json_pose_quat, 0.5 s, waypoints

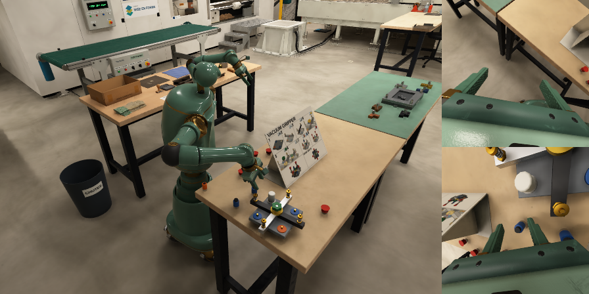R 404 -431 107, 32 22 -92, -41 -84 -35, 50. L 369 435 277, 61 -10 -79, -17 -99 0, 110. Base. Camera 346 -1427 953, -9 83 -55, 100 8 -5
{"right": {"position": [0.404, -0.431, 0.107], "rotation": [0.149, -0.951, 0.237, -0.130], "gripper": 0.050}, "left": {"position": [0.369, 0.435, 0.277], "rotation": [0.027, 0.942, -0.082, 0.325], "gripper": 0.110}, "base": [0.000, 0.000, 0.000]}

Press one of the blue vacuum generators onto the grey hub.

{"right": {"position": [0.390, -0.418, 0.100], "rotation": [0.122, -0.968, -0.074, -0.206]}}
